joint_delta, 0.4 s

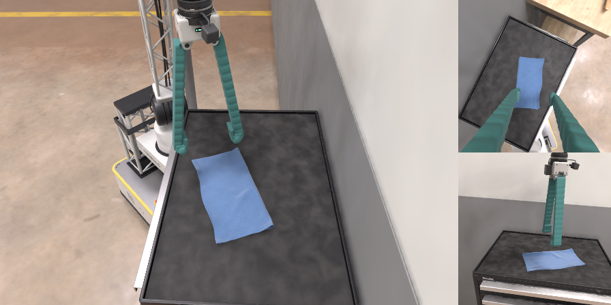R joints 22 9 78 0 93 5, 678 -244 1136, 0 0 -100, -44 -90 0, 110. Torso joints 160. Camera 1189 -608 1682, -55 46 -69, 66 75 -3

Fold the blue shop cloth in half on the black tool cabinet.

done
